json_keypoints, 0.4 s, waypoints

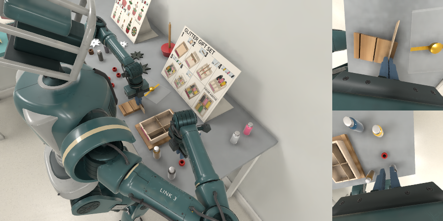R 302 -217 129, 0 0 -100, 1 -100 0, 14. L 307 172 36, 0 0 -100, 100 1 0, 1. Base. Camera 55 -528 868, 32 54 -78, 86 -51 0
{"right": {"points": [302.1, -217.4, 249.0, 302.1, -200.4, 129.0, 302.3, -234.2, 129.0]}, "left": {"points": [307.3, 172.5, 155.8, 317.7, 172.5, 35.7, 296.4, 172.3, 35.8]}, "base": [0.0, 0.0, 0.000]}

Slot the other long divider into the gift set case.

{"right": {"points": [314.4, -217.4, 250.9, 318.1, -180.6, 130.9, 317.9, -254.4, 131.0]}, "left": {"points": [306.2, 172.2, 167.7, 316.0, 172.2, 47.7, 295.5, 172.0, 47.8]}, "base": [-0.2, 0.2, 0.000]}
